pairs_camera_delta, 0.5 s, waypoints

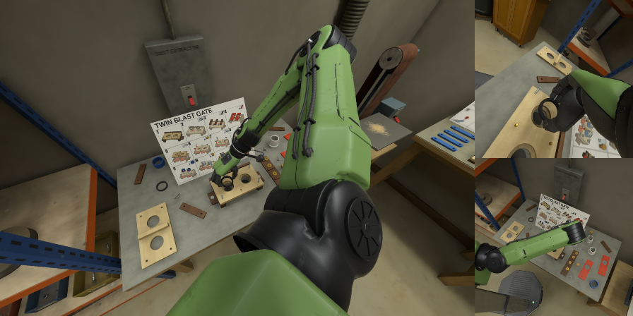R -45 92 663, 0 62 78, -89 36 -29, 45, tips 15 14 124, 23 74 125, 6 74 125, -10 42 58. Base. Head -49 52. Camera 680, 0 -62 -78

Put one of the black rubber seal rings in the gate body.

position x=+2 y=+12 z=+14 rotation rx=+0.0 ry=+0.2 rz=+0.0 grip=-15 thumb thumb_x=+0 thumb_y=+8 thumb_z=-1 index index_x=+0 index_y=-5 index_z=+0 middle middle_x=+0 middle_y=-3 middle_z=-1 ring ring_x=+0 ring_y=+0 ring_z=+0 | base forward=+0 left=+0 turn_left=+0.0 | head pan=+0.5 tilt=+0.0
